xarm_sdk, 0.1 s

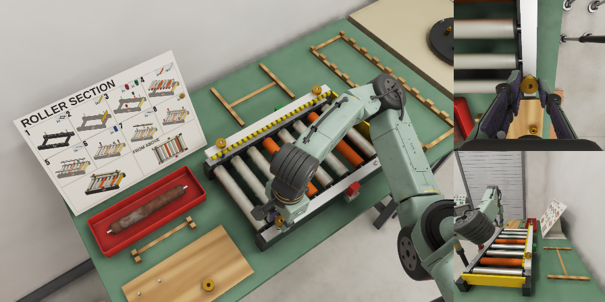R 474 196 966, 0 0 -100, -100 1 0, 26. Base. Camera 236 486 1815, 46 -29 -84, -55 -84 -2
arm.set_servo_cartesian([474.4, 195.7, 966.1, -180.0, 0.1, -90.8])
arm.set_gripper_position(182)
base.move(0.0, 0.0, 0.0)

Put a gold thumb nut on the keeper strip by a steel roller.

arm.set_servo_cartesian([474.2, 196.6, 963.0, -180.0, 0.1, -89.6])
arm.set_gripper_position(113)
base.move(-0.1, -0.1, 0.0)
